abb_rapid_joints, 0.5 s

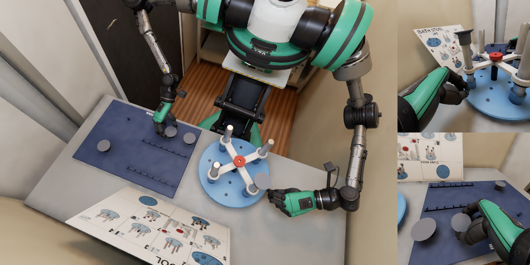R joints 52 83 -90 131 2 -42 127, 406 -228 28, 22 45 -86, 90 -43 0, 31, tips 15 23 125, 24 69 126, 6 67 125, -10 41 66, -22 40 59. L joints 18 45 -9 89 101 -68 -36, 481 231 82, -13 -54 -83, -74 61 -28, 0, tips 16 -45 123, 23 -51 125, 6 -48 124, -10 -43 56, -22 -42 51. Torso joints 277. Base. Camera 715 36 804, -42 -17 -89, -43 90 2
T_ROB_R: MoveAbsJ [52.4,82.6,-89.8,130.6,1.8,-42.0,126.8], vmax, fine, tool0;
T_ROB_R: g_MoveTo 30.7;
T_ROB_R: Set_thumb [15.1,22.6,124.5];
T_ROB_R: Set_index [23.7,69.1,125.6];
T_ROB_R: Set_middle [6.0,67.4,125.2];
T_ROB_R: Set_ring [-9.9,40.5,65.8];
T_ROB_R: Set_little [-21.5,39.6,59.0];
T_ROB_L: MoveAbsJ [17.7,44.5,-9.3,89.0,100.8,-68.2,-36.4], vmax, fine, tool0;
T_ROB_L: g_MoveTo 0.0;
T_ROB_L: Set_thumb [15.9,-44.8,123.0];
T_ROB_L: Set_index [23.2,-51.4,125.0];
T_ROB_L: Set_middle [6.1,-47.6,123.6];
T_ROB_L: Set_ring [-10.1,-42.6,55.8];
T_ROB_L: Set_little [-21.7,-41.6,50.8];
Set_torso [277.3];
Set_base [0.0,0.0,0.0];

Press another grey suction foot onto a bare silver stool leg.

T_ROB_R: MoveAbsJ [53.5,84.3,-88.7,132.7,5.0,-42.5,124.6], vmax, fine, tool0;
T_ROB_R: g_MoveTo 11.9;
T_ROB_R: Set_thumb [18.9,55.9,111.7];
T_ROB_R: Set_index [21.2,50.4,119.6];
T_ROB_R: Set_middle [5.7,50.2,118.3];
T_ROB_R: Set_ring [-9.8,40.5,60.5];
T_ROB_R: Set_little [-21.0,39.6,54.3];
T_ROB_L: MoveAbsJ [17.7,44.6,-9.3,89.0,100.9,-68.2,-36.4], vmax, fine, tool0;
T_ROB_L: Set_thumb [17.5,-60.3,115.8];
T_ROB_L: Set_index [20.9,-42.3,121.0];
T_ROB_L: Set_middle [5.3,-42.0,120.8];
T_ROB_L: Set_ring [-10.5,-42.1,55.8];
T_ROB_L: Set_little [-21.3,-41.4,51.1];
Set_base [0.1,0.1,0.0];
